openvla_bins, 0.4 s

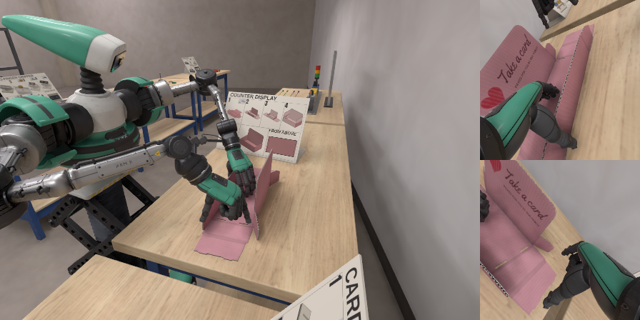R -35 147 629, -3 91 42, 100 3 0, 69, tips 15 -11 124, 15 104 124, 6 43 74, -10 41 66, -21 40 59. L -11 97 918, 3 90 44, -44 -39 81, 96, tips 15 11 123, 21 -106 124, 5 -105 126, -13 -107 122, -28 -103 103. Base. Camera 497, -1 -90 -43

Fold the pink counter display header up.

148 127 119 124 72 119 186 128 128 128 128 129 128 128 128 128 128 128 128 128 128 128 128 128 128 128 128 128 255 128 126 128 128 128 128 127 127 127 128 128 128 128 128 128 128 128 128
